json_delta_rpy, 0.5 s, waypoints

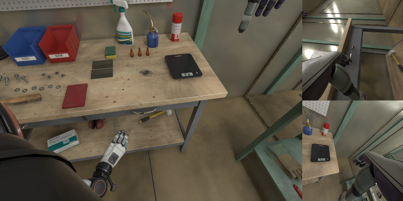R 553 80 1304, 0 0 -100, 100 0 0, 93, tips 15 -10 122, 21 103 119, 4 105 123, -13 105 119, -28 101 98. L 254 360 761, 52 64 -56, -84 30 -45, 93, tips 15 10 122, 21 -104 119, 4 -105 123, -12 -106 119, -28 -102 98. Camera 93 45 1457, 52 38 -77, 58 -81 0

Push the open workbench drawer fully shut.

{"done": true}
